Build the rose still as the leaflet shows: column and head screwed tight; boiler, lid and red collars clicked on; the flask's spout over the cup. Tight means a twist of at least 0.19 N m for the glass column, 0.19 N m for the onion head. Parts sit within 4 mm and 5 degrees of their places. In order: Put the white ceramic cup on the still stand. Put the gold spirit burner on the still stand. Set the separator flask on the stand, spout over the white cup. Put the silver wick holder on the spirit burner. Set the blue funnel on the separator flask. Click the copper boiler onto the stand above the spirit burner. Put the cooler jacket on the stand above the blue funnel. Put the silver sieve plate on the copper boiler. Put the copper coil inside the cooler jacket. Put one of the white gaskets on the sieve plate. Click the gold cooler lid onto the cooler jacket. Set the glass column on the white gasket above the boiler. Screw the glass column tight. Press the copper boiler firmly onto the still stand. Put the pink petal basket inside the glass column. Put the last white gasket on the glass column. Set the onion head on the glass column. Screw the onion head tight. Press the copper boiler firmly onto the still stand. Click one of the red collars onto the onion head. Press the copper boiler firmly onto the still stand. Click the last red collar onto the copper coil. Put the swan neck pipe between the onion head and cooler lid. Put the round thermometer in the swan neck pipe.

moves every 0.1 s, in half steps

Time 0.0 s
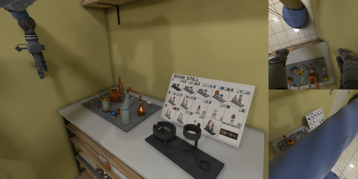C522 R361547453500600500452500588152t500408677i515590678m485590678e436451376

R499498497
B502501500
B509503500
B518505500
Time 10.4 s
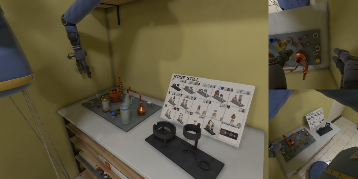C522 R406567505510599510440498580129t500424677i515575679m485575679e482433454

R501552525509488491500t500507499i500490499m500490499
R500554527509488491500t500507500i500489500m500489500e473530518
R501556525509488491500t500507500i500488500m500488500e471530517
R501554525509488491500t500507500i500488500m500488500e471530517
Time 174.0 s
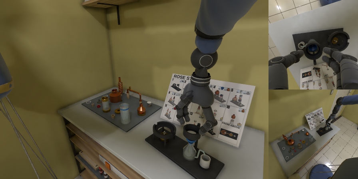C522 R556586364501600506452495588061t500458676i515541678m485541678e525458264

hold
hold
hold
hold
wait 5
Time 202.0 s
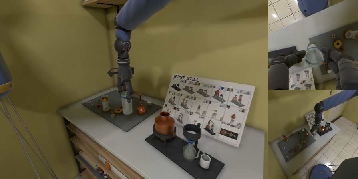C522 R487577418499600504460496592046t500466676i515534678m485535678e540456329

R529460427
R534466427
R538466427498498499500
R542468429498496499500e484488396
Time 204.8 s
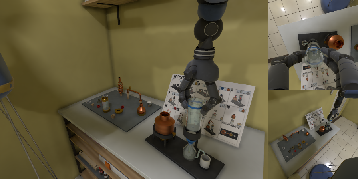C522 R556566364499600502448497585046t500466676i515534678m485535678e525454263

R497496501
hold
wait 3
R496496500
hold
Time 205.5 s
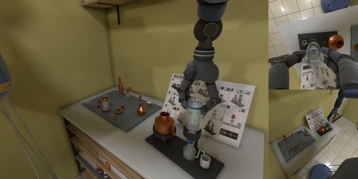C522 R555566364499600503448497585046t500466676i515534678m485535678e525454263

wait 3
R496498498
R496500498502500501500
R496500498
R498500499
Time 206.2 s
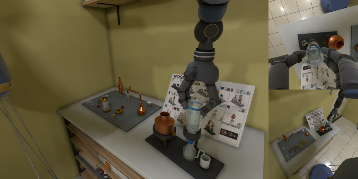C522 R555566364498600503448496585046t500466676i515534678m485535678e524454262

R497502501
R497502501
R496502500
R496504500
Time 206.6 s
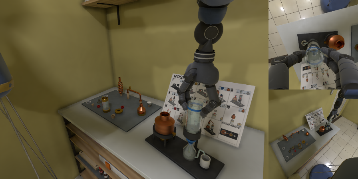C522 R555568364498600503448496585046t500466676i515534678m485535678e524455263

R496508500
R496508498
R496508498
R496506500
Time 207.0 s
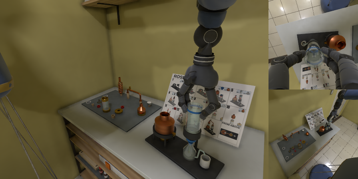C522 R555570363498600503448496585046t500466676i515534678m485535678e525455263

R497506501
R497504501
R497502501t500512497i500489497m500489498
R496502500
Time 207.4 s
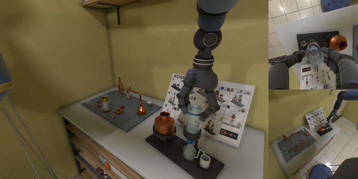C522 R555572364498600503448496585046t500466676i515534678m485535678e525455263

hold
R496500498
R498502499
R497496501
hold
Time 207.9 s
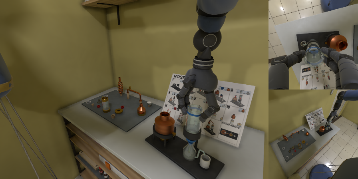C522 R555573364499600503448496585046t500466676i515533678m485535678e525456263

hold
R496496498
hold
hold
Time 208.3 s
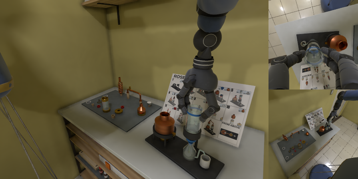C522 R555573364499600503448496585046t500466676i515534678m485535678e525456263

Rt500511497i500490497m500491498
Rt500505499i500496499m500496499
R496498500t500499500i500501500m500501500
Rt500498500i500502500m500502500
Rt500497500i500503500m500503500
R498498499t500496500i500504500m500504500
Rt500491500i500509500m500509500
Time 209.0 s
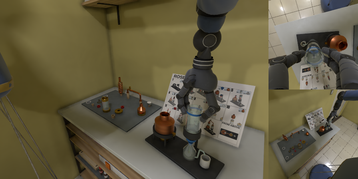C522 R555573364499600503448496585052t500462676i515537678m485538678e525456263

Rm500507500
hold
Rm500501500
hold
hold
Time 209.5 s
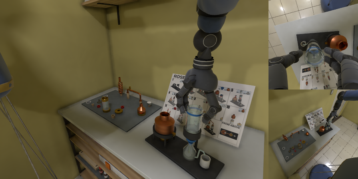C522 R555573364498600503448496585067t500455676i515544678m485544678e525456263

R496488500
R496480498t500498500i500501500m500501500
R498472499
R497466501
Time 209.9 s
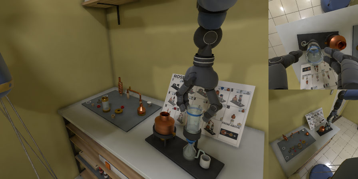C522 R555570363499600503448496585069t500454676i515545678m485545678e524455262

R493460505i500501500
R484458510
R473462518
R463470526i500499500
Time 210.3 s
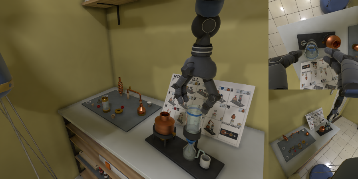C522 R553562365499600504448496585069t500453676i515545678m485545678e524454262

R448480532t500504500i500497500m500497500
R437488538t500503500i500498500m500498500
R430494543500502500500t500506500i500496500m500496500
R426500550500504500500t500502500i500498500m500498500
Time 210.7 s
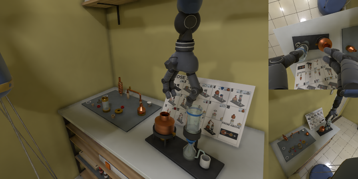C522 R541560373499600503448497586064t500456676i515543678m485543678e527453267

R424506554499506502500t500505500i500496500m500496500
R427510558499508502500t500501500i500498500m500498500e524488561
R430512559499510502500t500503500i500497500m500498500e524486565
R433514563500514500500t500500501i500500501m500500501
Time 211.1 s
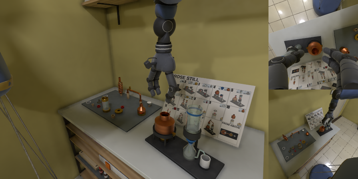C522 R526562386499600503454497589058t500459676i515540678m485540678e532451281

R434516561500514500500i500499500m500499500e522494573
R435514564500514500500m500500501e523480580
R435518564500514500500t500504499i500497499m500497499e520486581
R434522566502514501500t500502500i500497500m500497500e516502586
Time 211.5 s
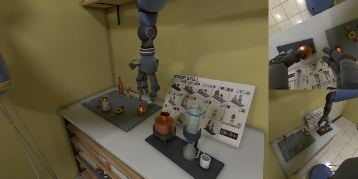C522 R512566399500600502464498593057t500460677i515539678m485540678e537448300

R435520564502514501500t500506499i500496500m500496500e512510584
R435516564499516502500t500501500e512508584
R437518560499516502500t500505499i500497500m500497500e509514585
R437514560500514500500t500500501i500500501m500499500e505514585
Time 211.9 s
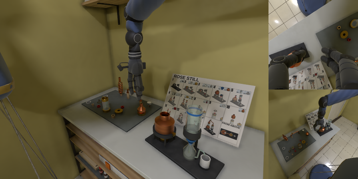C522 R499571413500600501475499597049t500464676i515535678m485536678e540450320

R434516561502514501500t500503500i500498500m500497500e501512588
R434520561500514500500t500499500i500499500m500499500e499518589
R435514564500514500500t500504499i500497499m500497499e495512591
R433520563500514500500t500501500i500499500m500499500
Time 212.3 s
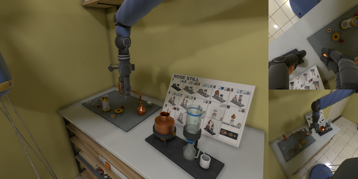C522 R485576426500600500485500599046t500466676i515534678m485534678e539452342

R437514565503514499500t500504499i500497499m500497499
R434520561500514500500t500501500i500497500m500498500
R434516561500514500500t500504499i500496499m500497499e481520589
R434516561500516500500t500501501i500498501m500498501e476518589
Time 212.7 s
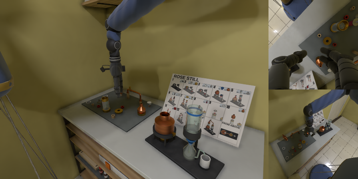C522 R472580440500600500496500600040t500469676i515531678m485531677e536456363

R433516563500516500500t500503500i500498500m500498500e475520586
R431516564500514500500t500508498i500494499m500493499e468508591
R434518561501512498500t500502500i500498500m500499500e465504590
R439512566503512499500t500505499i500495499m500496499e465508581
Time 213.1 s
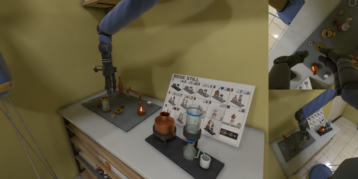C522 R459583454501600500507500600030t500475675i515527677m485527677e528458384

R437518565502512501500t500496502i500501501m500501501e464524573
R440516566502510501500t500498501m500501501e464526569
R444510573504508500500i500501501m500500501e459518569
R445516571503506499500m500501500
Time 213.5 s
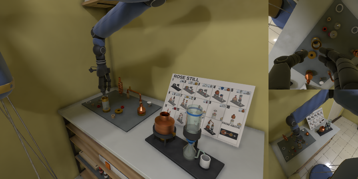C522 R446588468500600500514500599033t500472676i515527678m485528678e519462401

R448510574505506498500t500503499i500498499m500498499
R447518572505508498500t500500501i500499500m500499500
R448514570504506500500t500503499i500497499m500497499e452520561
R448516570504506500500t500500501i500499500m500498500
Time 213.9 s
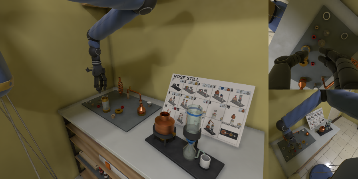C522 R435591484501600502519497598030t500473677i515526678m485526678e509466415

R450520565504506500500t500504499i500498500
R456526561t500499501i500500501m500499501
R463532553503504499500t500499500
R468536547e460528536
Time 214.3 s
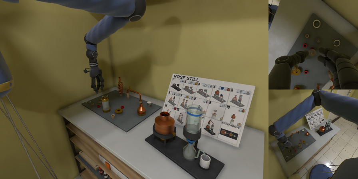C522 R426597498501600504523496597028t500474677i515525678m485525678e499472426

R474542534503502499500e466528528
R480544522e476532517
R487544513e482532509
R491542509
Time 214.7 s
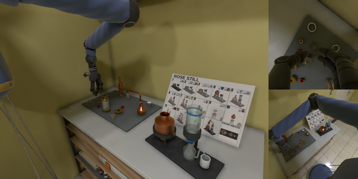C522 R422607503501600504524496597029t500473677i515525678m485525678e492478431

R494536504
R497528501
R498518499
R498512499
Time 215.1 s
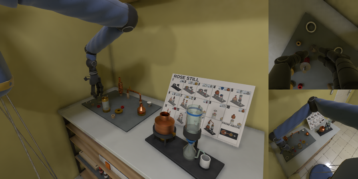C522 R422613504501600505524495597029t500473677i515525678m485525678e491483431

hold
hold
hold
R500498500
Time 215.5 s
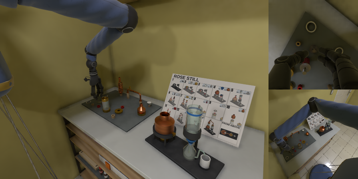C522 R422614504501600505524495597029t500473677i515525678m485525678e491483431

hold
hold
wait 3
R496502498t500501500i500499500m500499500
R496506498t500501500
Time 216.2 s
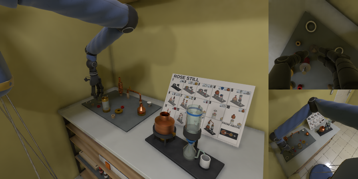C522 R422615504501600505524495597029t500474677i515525678m485525678e491484430

R498512499t500504499i500496499m500497499
R498516499t500503500i500497500m500497500
R497520496t500504499i500496499m500496499
R497520496t500509497i500492498m500492498
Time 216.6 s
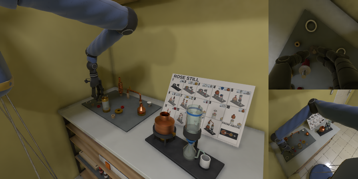C522 R422618504501600505524495597022t500477676i515522678m485522678e490486430

R496518498t500502500i500498500m500499500
R497512501501500498500t500505499i500495499m500496499e494506504
R497508501t500498502i500501501m500501501e496502504
R497504501t500503499i500496499m500496499
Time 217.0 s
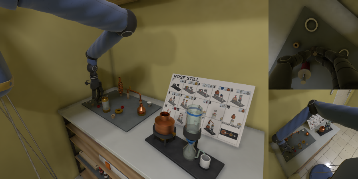C522 R422622504502600505524495597013t500482675i515517677m485518677e489488431

Rt500497501i500503501m500502501
hold
Ri500503501
hold
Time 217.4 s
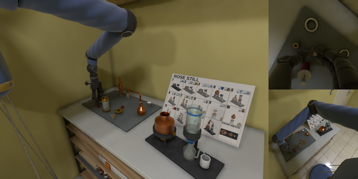C522 R422622504502600505524495597017t500479676i515519678m485519678e489488431

hold
Rt500504500i500495500m500496500
hold
Ri500495500m500495500
Rt500504501i500495500m500495500
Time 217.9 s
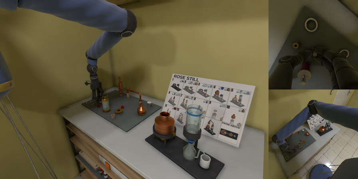C522 R422622504502600505524495597009t500483676i515514678m485515678e489488431

Ri500495500m500496500
Rt500504500i500495500m500495500
Rt500505500i500495500m500495500
Rt500505500i500496500m500495500
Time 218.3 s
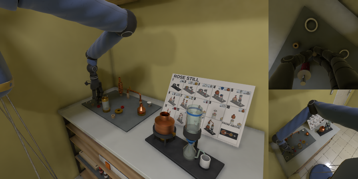C522 R422622504502600505524495597000t500487677i515509678m485510678e489488431

Rt500501499i500499499m500499499
Rm500500499
Rt500500499
Rt500503500i500498500m500498500
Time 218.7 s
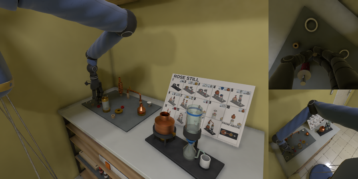C522 R422622504502600505524495597000t500487676i515509678m485510678e489488431

Rt500503500
hold
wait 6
Rt500503499i500497499m500497499
hold
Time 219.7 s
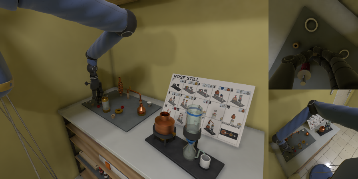C522 R422622504502600505524495597000t500488677i515508678m485510678e489488431

hold
R498494499t500503499i500497499
R498492499
R498488499
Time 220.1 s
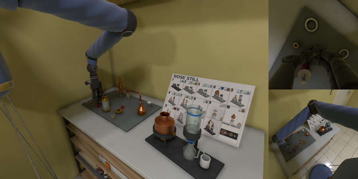C522 R422621504502600505524494597000t500489677i515508678m485509678e490487431

R498486499
R497486501
hold
R496496498
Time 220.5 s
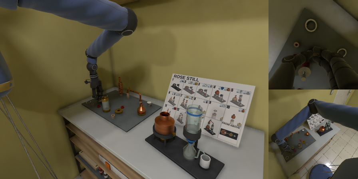C522 R422619504502600505524494597000t500489677i515508678m485509678e490486431

hold
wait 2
R497492501
R497482501
R497474501
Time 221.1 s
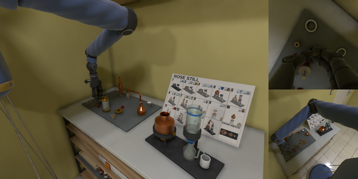C522 R422618504502600505524494597000t500489677i515508678m485509678e490485431

R497466501
R498454504e505472503
R502444505e508462502
R504440504e510462498
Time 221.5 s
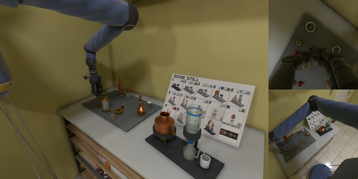C522 R422609504502600506524494597000t500489677i515508678m485509678e492480431

R511436501e514462494
R519440494e522464486
R528448485e529468478
R542454474e538470468
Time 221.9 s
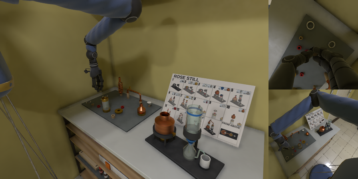C522 R427597503502600506524494597000t500489677i515508678m485509678e497471428

R553462466e546472456
R560470456e551480447
R563474449e554480440
R565482445e553486437
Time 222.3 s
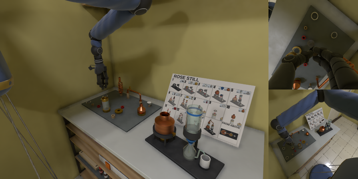C522 R440590494502600506524494597000t500489677i515508678m485509678e508465417

R565484445e553486433
R567480446e549482433
R567482442e550484426
R567480442498498499500e550484422
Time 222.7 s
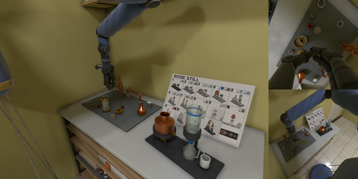C522 R455586482502600506524494597000t500489677i515508678m485509678e519461401

R563482440498496499500e544486424
R562482437500494500500e541484422
R561486436500492500500
R558494433498488499500
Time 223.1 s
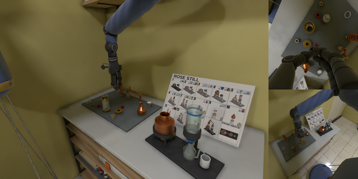C522 R469584469502600506519494598000t500489677i515508678m485509678e528458384

R559492435498486499500
R557492434500486500500e531488415
R554490431500486500500e528484411
R554488431500486500500e526488408
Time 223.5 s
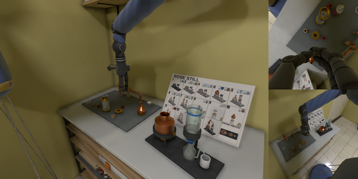C522 R482582454501600507509493599000t500489677i515508678m485509678e535455366

R555492429498484499500e524494407
R556492432498484499500e518494409
R553492433500486500500t500503499e516492405
R552494430500486500500i500498499m500497499e512498403
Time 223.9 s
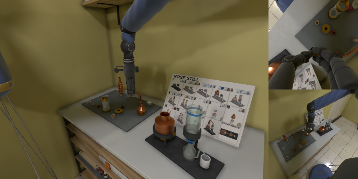C522 R494582439500600507498493600000t500490677i515507678m485509678e539454346

R553484433501486498500e509490406
R552488432498486499500e506492407
R553488433498486499500e503494408
R555490429498486499500i500498499e500498402
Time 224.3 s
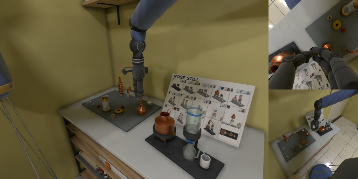C522 R506579424500600507487493599000t500490677i515507678m485508678e540452326

R557490430501486498500t500504498i500497499m500497499e496494404
R554496426500486500500e492502404
R552488434500488500500e490496412
R547496436498490499500e489506423
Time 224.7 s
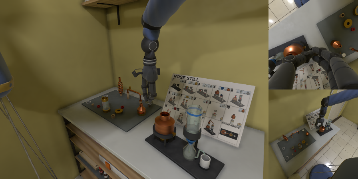C522 R518578409499600508477492597000t500491676i515505677m485507678e538451306

R546494443499492497500e488502429
R541500449498494499500e489504437
R536502451e488508443
R530500457e489506450
